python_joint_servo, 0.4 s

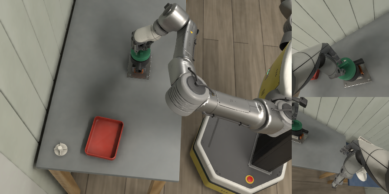R joints 88 76 -45 112 -96 95 -125, 533 -226 234, 0 0 -100, 100 0 0, 104, tips 9 -10 133, 25 112 135, 7 113 135, -11 113 131. L joints 111 50 -95 112 77 -87 115, 661 96 136, 0 0 -100, -87 -49 0, 6, tips 16 -33 134, 17 -65 136, 7 -47 80, -11 -43 71. Torso joints 529. Base. Camera 404 839 1245, 12 -44 -89, -92 -38 6
right.servo_j([1.531, 1.327, -0.791, 1.954, -1.671, 1.662, -2.176])
right.gripper.move(0.104)
right.move_thumb(0.009, -0.010, 0.133)
right.move_index(0.025, 0.112, 0.135)
right.move_middle(0.007, 0.113, 0.135)
right.move_ring(-0.011, 0.113, 0.131)
left.servo_j([1.939, 0.865, -1.652, 1.962, 1.344, -1.511, 2.007])
left.gripper.move(0.006)
left.move_thumb(0.016, -0.033, 0.134)
left.move_index(0.017, -0.065, 0.136)
left.move_middle(0.007, -0.047, 0.080)
left.move_ring(-0.011, -0.043, 0.071)
torso.move(0.529)
base.move(0.000, 0.000, 0.000)

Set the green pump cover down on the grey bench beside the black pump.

left.servo_j([1.942, 0.860, -1.651, 1.955, 1.353, -1.520, 2.017])
left.gripper.move(0.002)
left.move_thumb(0.017, -0.038, 0.134)
left.move_index(0.016, -0.064, 0.136)
